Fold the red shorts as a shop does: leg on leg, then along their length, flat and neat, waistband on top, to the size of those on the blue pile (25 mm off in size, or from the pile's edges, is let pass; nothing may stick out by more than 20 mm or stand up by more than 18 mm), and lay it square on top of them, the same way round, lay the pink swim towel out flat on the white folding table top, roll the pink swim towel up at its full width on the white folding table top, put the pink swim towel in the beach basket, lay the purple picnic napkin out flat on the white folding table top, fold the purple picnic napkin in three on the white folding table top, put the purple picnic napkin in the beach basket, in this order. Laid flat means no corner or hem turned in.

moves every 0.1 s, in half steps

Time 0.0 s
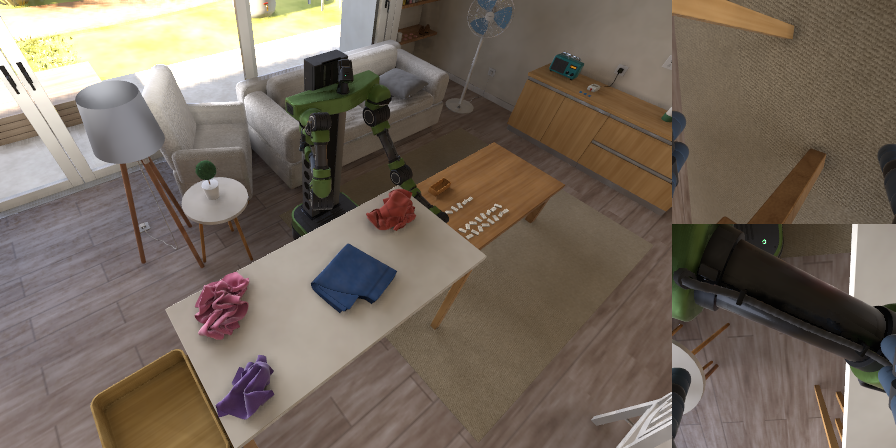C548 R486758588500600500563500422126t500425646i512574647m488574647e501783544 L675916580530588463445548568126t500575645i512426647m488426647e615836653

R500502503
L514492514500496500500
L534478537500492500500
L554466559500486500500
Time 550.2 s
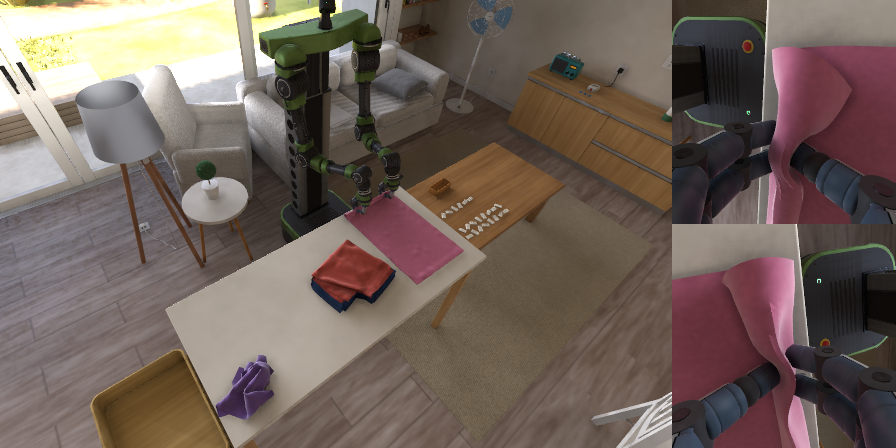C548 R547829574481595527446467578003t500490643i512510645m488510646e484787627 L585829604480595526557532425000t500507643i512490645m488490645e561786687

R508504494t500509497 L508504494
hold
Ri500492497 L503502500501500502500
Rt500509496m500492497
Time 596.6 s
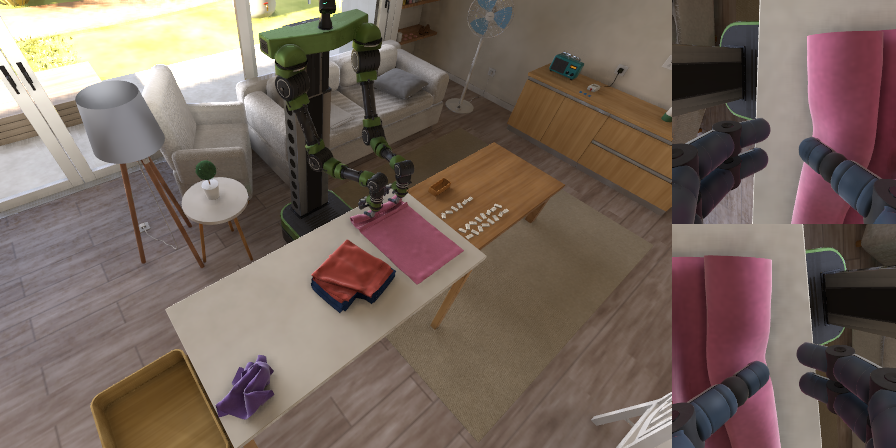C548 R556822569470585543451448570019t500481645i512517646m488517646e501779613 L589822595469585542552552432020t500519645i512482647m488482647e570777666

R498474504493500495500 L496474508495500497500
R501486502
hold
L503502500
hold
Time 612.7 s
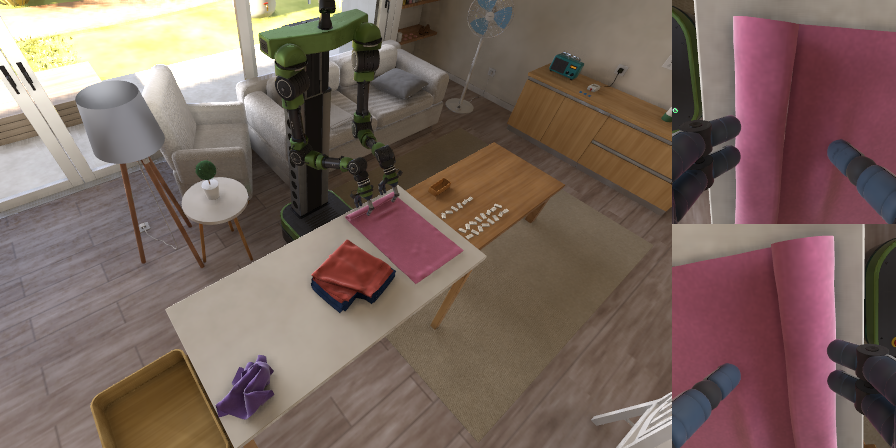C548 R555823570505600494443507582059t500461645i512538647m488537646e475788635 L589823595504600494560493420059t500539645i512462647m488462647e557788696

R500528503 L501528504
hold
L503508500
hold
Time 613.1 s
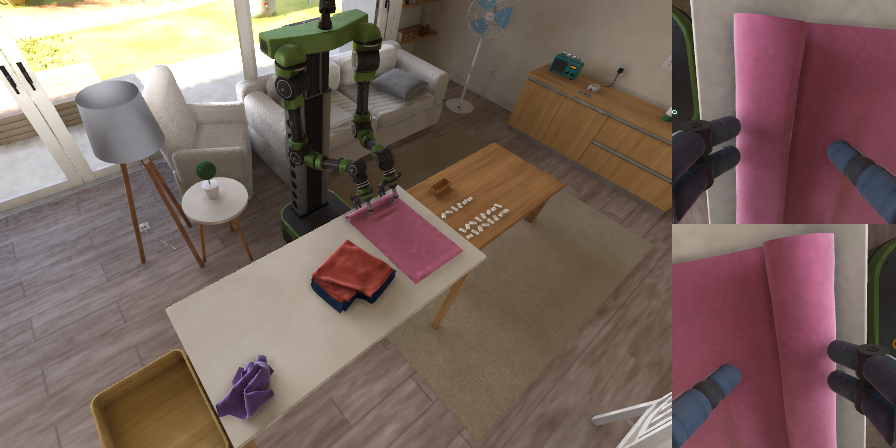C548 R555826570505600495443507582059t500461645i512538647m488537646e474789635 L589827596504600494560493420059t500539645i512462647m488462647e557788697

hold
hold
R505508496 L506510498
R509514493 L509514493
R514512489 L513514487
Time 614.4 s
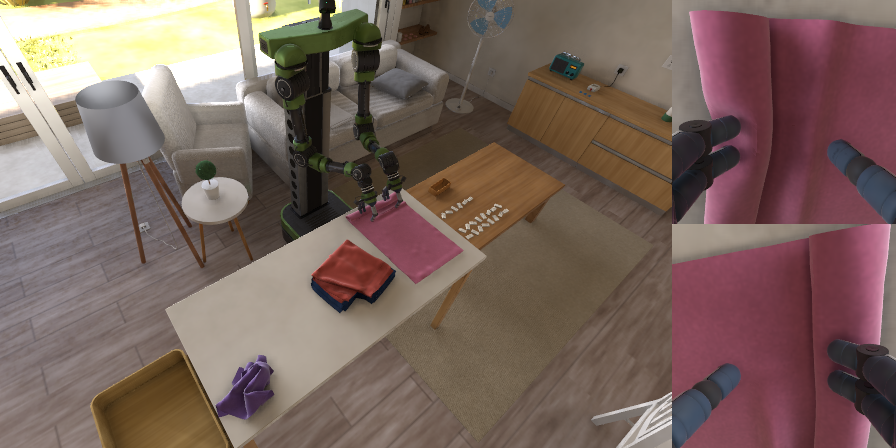C548 R561827563504600495443507582059t500461645i512538647m488537646e481788631 L594827589504600494560493420060t500539645i512462647m488462647e560787690

R525502473 L525502473
R518502481 L518502478
hold
hold
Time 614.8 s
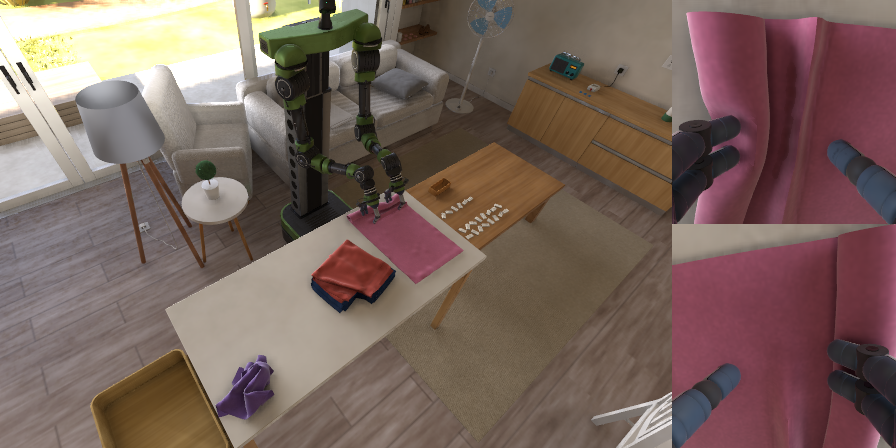C548 R563827560504600495443507582059t500461645i512538647m488537646e484787628 L597827585504600494560493420060t500539645i512462647m488462647e561786686

hold
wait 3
R504488499 L502490503
R504472499 L499476506
R504456499 L498464507
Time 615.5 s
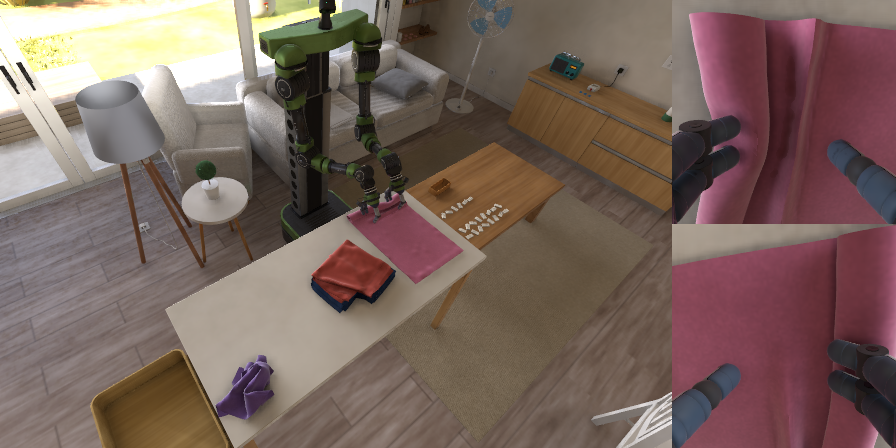C548 R563825560505600495443507582059t500461645i512538647m488537646e484787628 L597825586504600494560493420060t500539645i512462647m488462647e561786686

R501454502 L497464510501500502500
R496456508 L491478517511500507500
R490460516 L483498526518500514500
R485464522 L475514533526500520500
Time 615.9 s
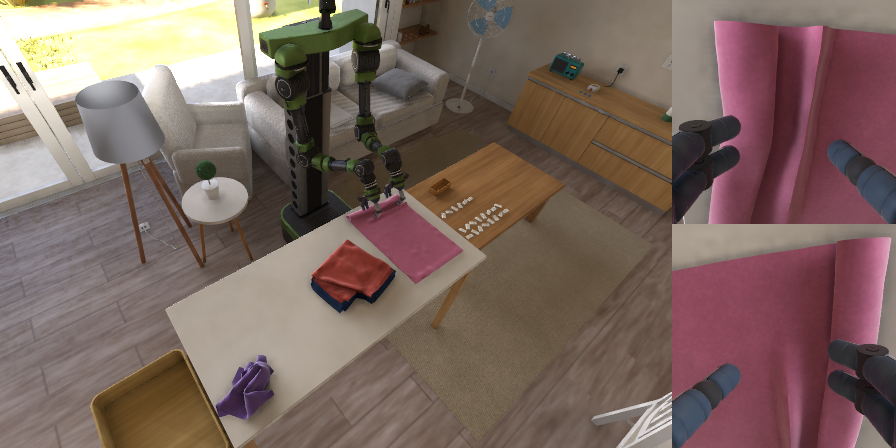C548 R562817561505600495443507582059t500461645i512538647m488537646e485787628 L595821588501600498560498420060t500539645i512462647m488462647e561786685

R483466524 L473522537527500522500
R488476517 L481518528521500517500
hold
L499506506505500503500
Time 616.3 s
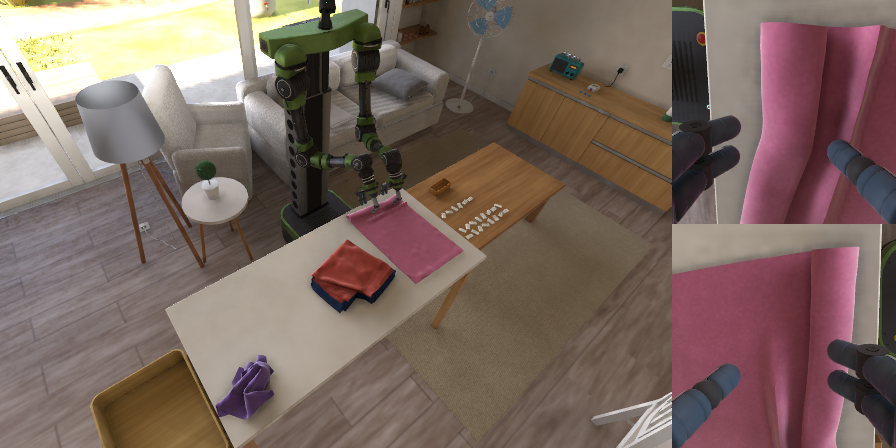C548 R560812564505600494443507582059t500461645i512538647m488537646e483787629 L591823593492599510560513421060t500539645i512462647m488462647e562785684

hold
hold
hold
hold
L503516500501500502500
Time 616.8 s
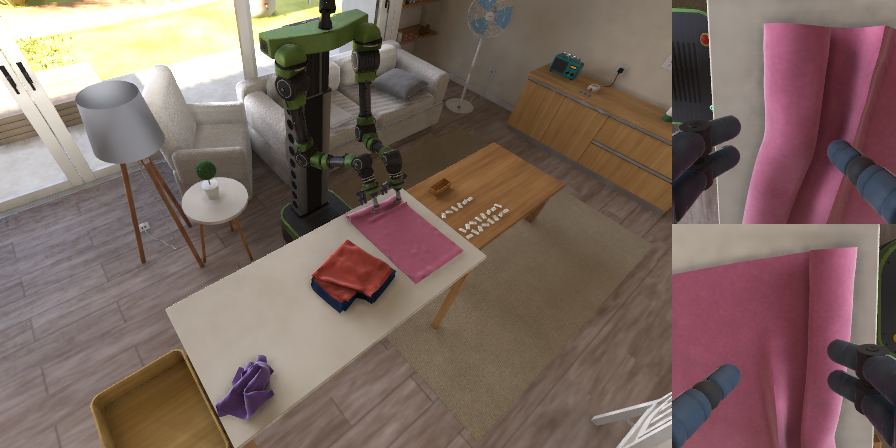C548 R559812564504600495443507582059t500461645i512538647m488537646e483787629 L591823593491599511560514421060t500539645i512462647m488462647e562785683

L503526500
L503536500504500502500
L503538500504500502500
L503540500
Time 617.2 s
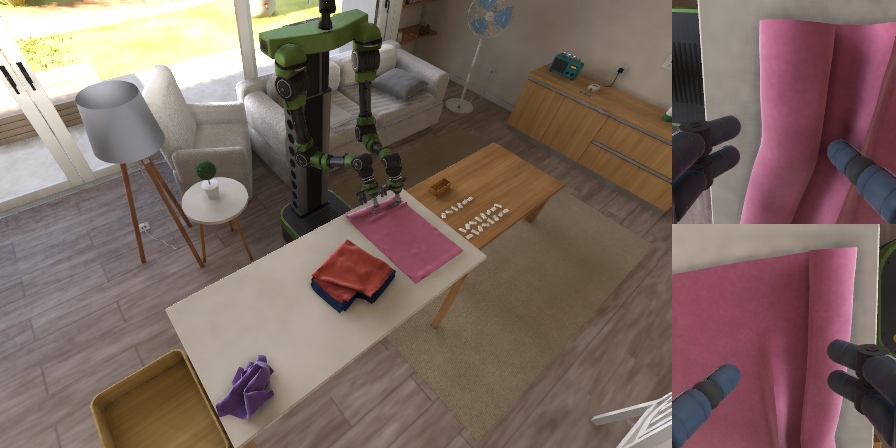C548 R559812564504600495443507582059t500461645i512538647m488537646e483787629 L590828593491599513560516421060t500539645i512462647m488462647e562785683

L501538502502500503500
L498528507
L494516512
L488510517
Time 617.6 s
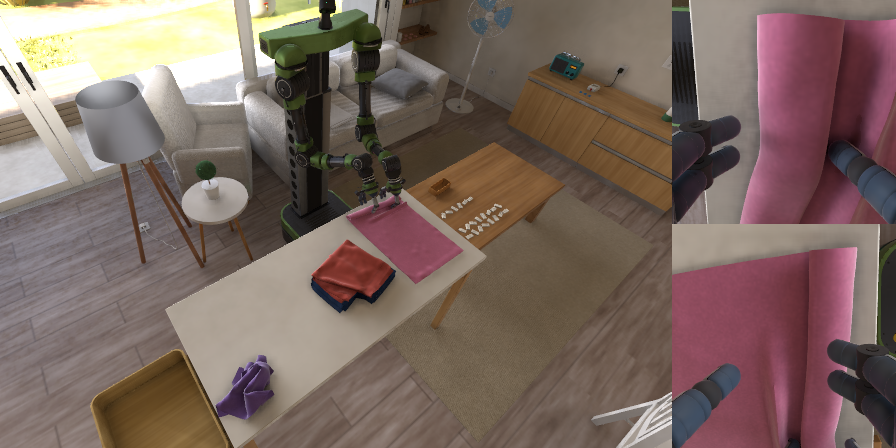C548 R559812564505600495443507582059t500461645i512538647m488537646e483787629 L590831594490599513559516421061t500540645i512462647m488462647e562785684

L486508521
L486508521
L485508522t500499500
L485508522
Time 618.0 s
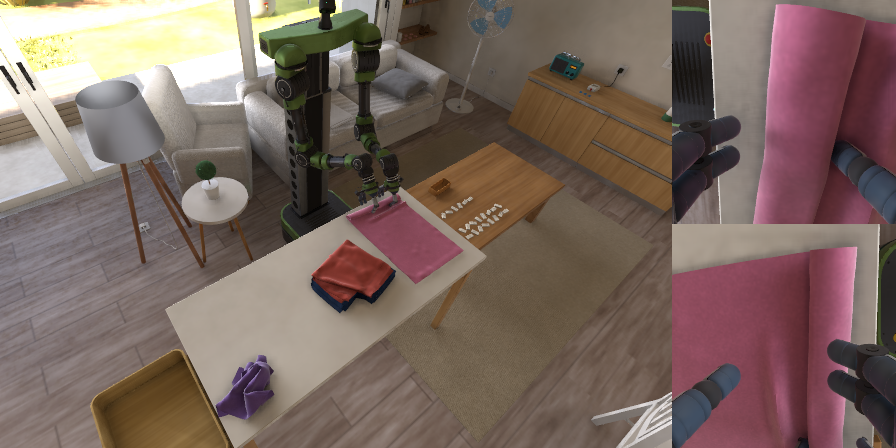C548 R559812564504600495443507582059t500461645i512538647m488537646e483787629 L587831597490599512560516421061t500540645i512462647m488462647e560786687

L486504521t500498500
L492490516500500500500
L501472507496500498500
L506456501493500495500
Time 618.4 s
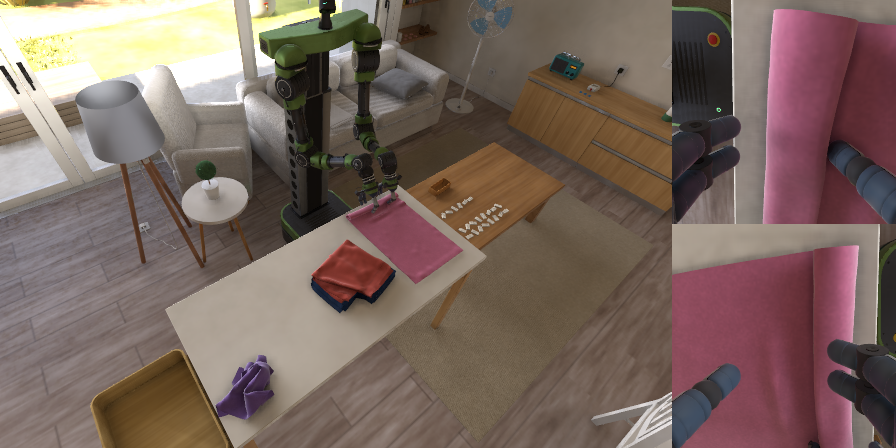C548 R559812564504600495443507582059t500461645i512538647m488537646e483787629 L586829599491599511560515421059t500539645i512462647m488462647e559787690

L508450497492500493500
L506464498t500501500
hold
hold
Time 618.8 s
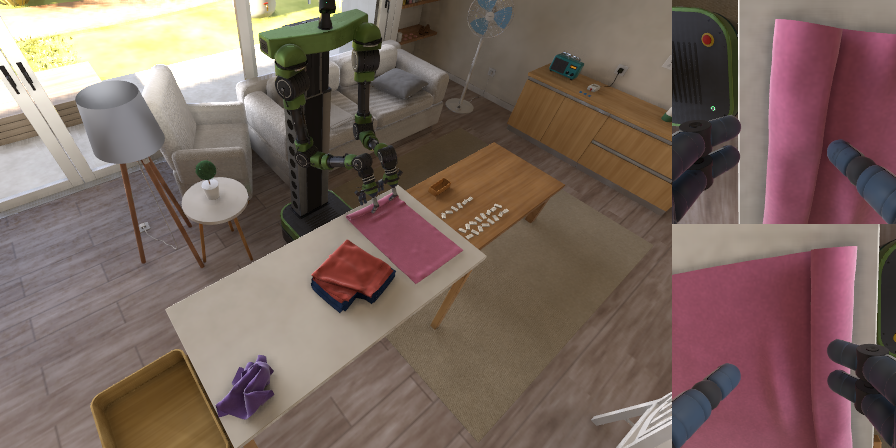C548 R559812564504600495443507582059t500461645i512538647m488537646e483787629 L586823599493599508560511421060t500539645i512462647m488462647e559787691

L503500500
hold
hold
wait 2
R499494498508506491500 L507494502492494509500
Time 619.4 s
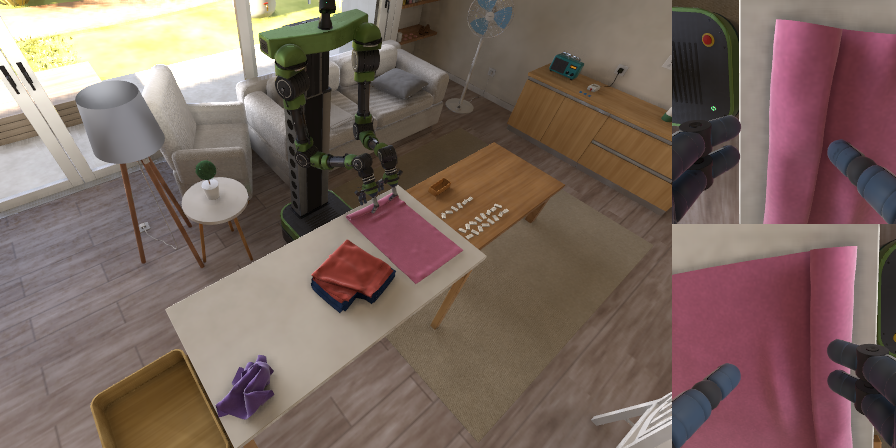C548 R559812564504600495443507582059t500461645i512538647m488537646e483787629 L586822599493599508560511421060t500539645i512462647m488462647e559787691

R495486497518510481500 L512484506485486520500
R489480493526516475500 L516476508480480529500
R489480493529516472500 L517476509479478535500
R489480493530518471500 L516478508479478535500
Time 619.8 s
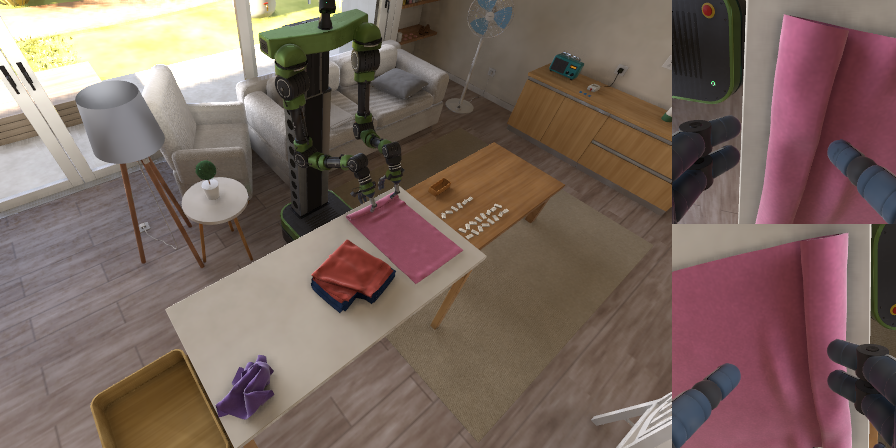C548 R558809563516599505449504586059t500461645i512538647m488537646e481787628 L587819600480598498565511425060t500539645i512462647m488462647e560787693

R489484493532518470500 L516482508480476536500
R491484495533520471500 L515484509480476536500
R491486495533520471500 L515484509481476538500
R492488493535520473500 L515484506483476536500
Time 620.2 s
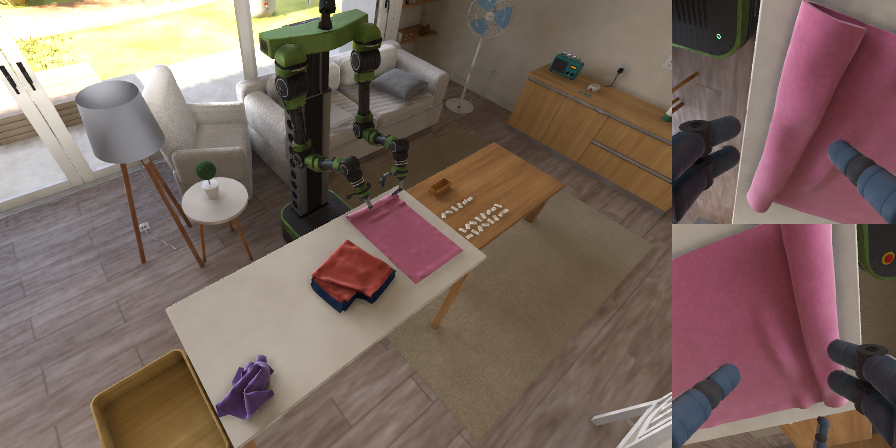C548 R557806563532593518458497591059t500461645i512538647m488537646e479787627 L589816601465592485571516432060t500539645i512462647m488462647e561788696

R491488495535520473500 L515486506484474538500
R492490496536520474500 L513488507484474538500
R492492496536522474500 L513488507485474540500
R492494496536522474500 L512488506485474540500
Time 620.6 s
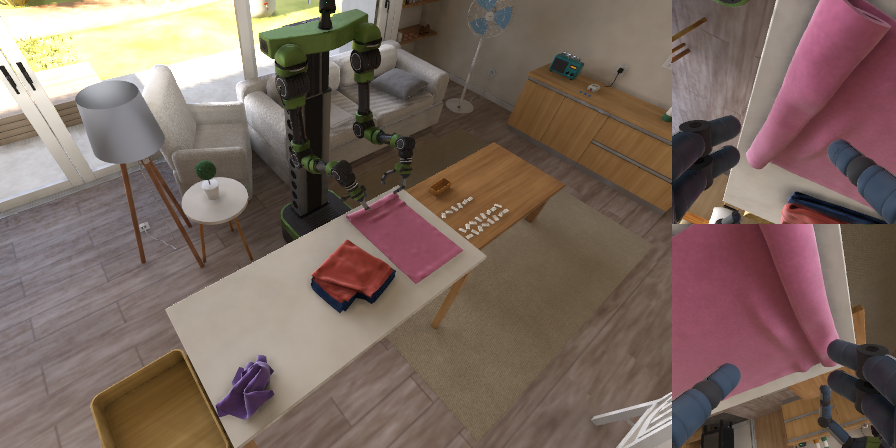C548 R555803562550581532468483593059t500461645i512538647m488537646e477788627 L590812601448580469576527442060t500539645i512462647m488462647e561788699

R493494495537522476500 L512490506485474540500
R495494497535522477500 L512490506487476538500
R495494497535520480500 L509492505489476537500
R494494499535520480500 L509492505490478539500
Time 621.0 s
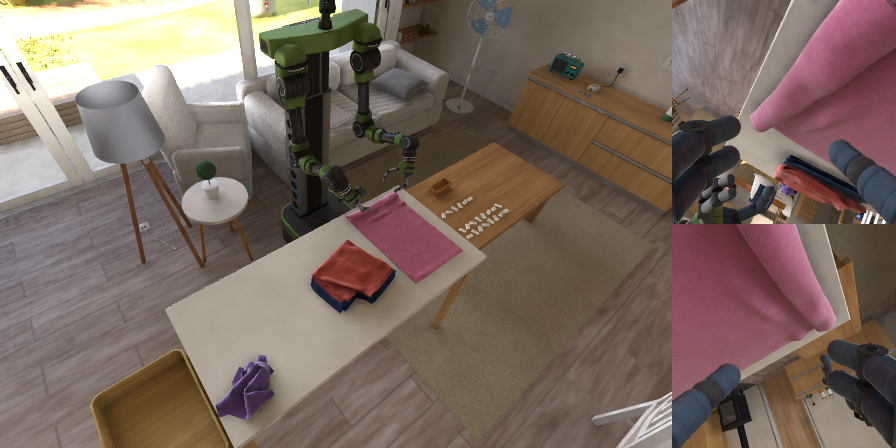C548 R554801562563567539475470592059t500461645i512538647m488537646e475788628 L591810602439566457577538449060t500539645i512462647m488462647e561788701

R494496499535520480500 L508494504491478537500
R494496499535520480500 L509494505491478537500
R494498499534520481500 L508494504491478537500
R494498499535520483500 L508496504491476537500
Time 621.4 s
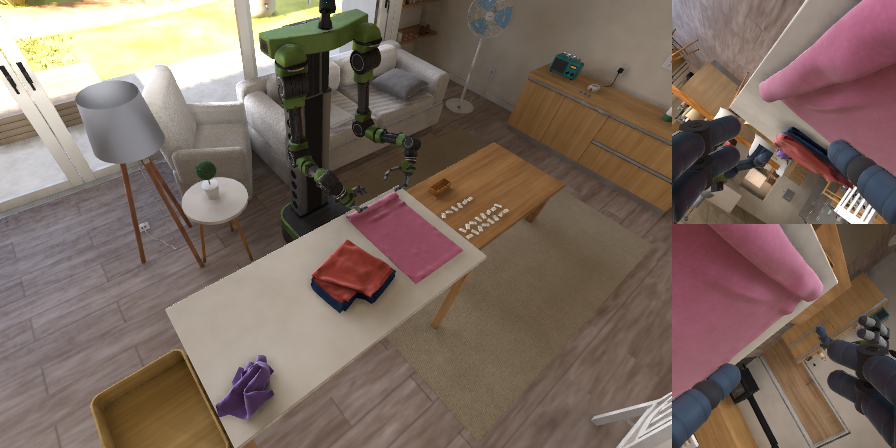C548 R553800562574551543481455587059t500461645i512538647m488537646e473788629 L592807602433550446574552456060t500539645i512462647m488462647e560788703

R496500501535520483500 L508496504493476539500
R497500500538520483500 L508498504494478538500
R497502500538520483500 L508498504494478538500
R497502500538520483500 L507500502495478539500
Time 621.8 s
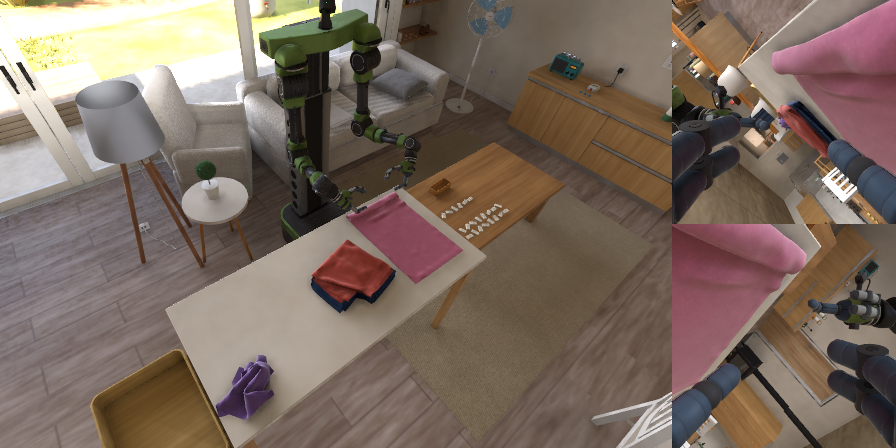C548 R551799562584533542485438577059t500461645i512538647m488537646e471788631 L592806603432531434565566464060t500539645i512462647m488462647e558789705

R497502502538520483500 L507500502495478539500
R497502502536520484500 L507500502495476539500
R498504504537520486500 L504502502495478539500
R500504503539520485500 L504502502495478542500
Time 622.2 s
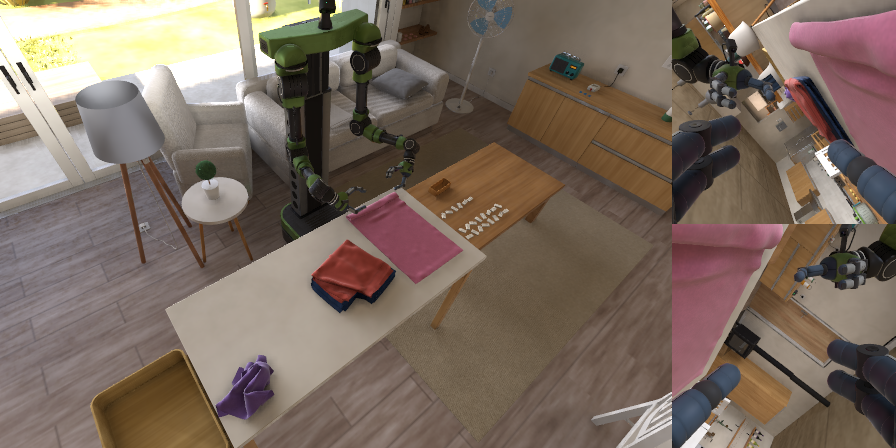C548 R551798562591516537487425565059t500461645i512538647m488537646e470789634 L593805603436514425554579469060t500539645i512462647m488462647e556789707

R500506503539520485500 L504502502495478542500
R500506503540522486500 L504502502497476541500
R500506503540522486500 L502504503497478541500
R501508504540520486500 L501504502498478542500
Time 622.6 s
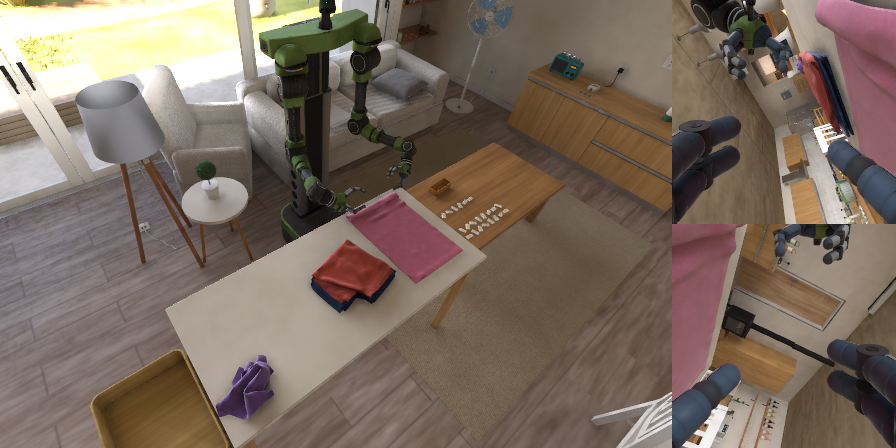C548 R550798562596501528487413548059t500461645i512538647m488537646e468789638 L593804603444499417538589473060t500539645i512462647m488462647e553789709

R501508504540520486500 L503506500498478542500
R501510504540520486500 L503506500498478542500
R501508504541520488500 L502508499499478541500
R502508506541520488500 L500508500499478541500
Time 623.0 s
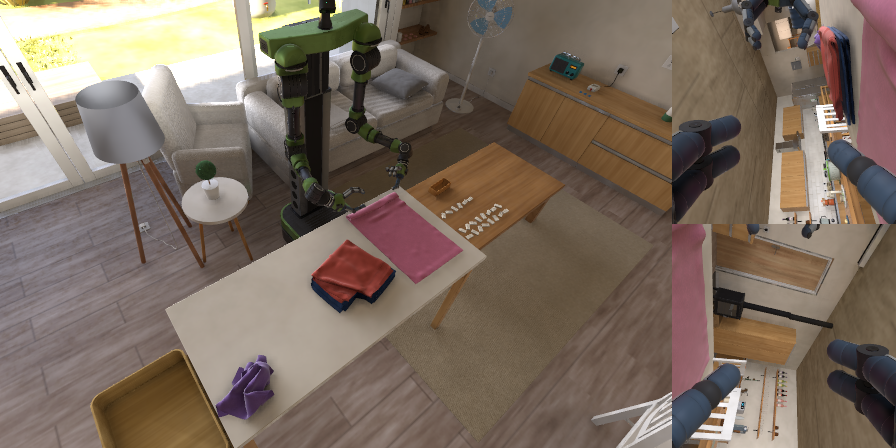C548 R550799563598488516484406529059t500461645i512538647m488537646e467789642 L593804603457486411519595476060t500539645i512462647m488462647e550789712

R501510507541520488500 L500508500499478544500
R502512509541520488500 L500508500499478544500
R502512509541520488500 L502508499499478544500
R503512508543520489500 L499510498501480543500
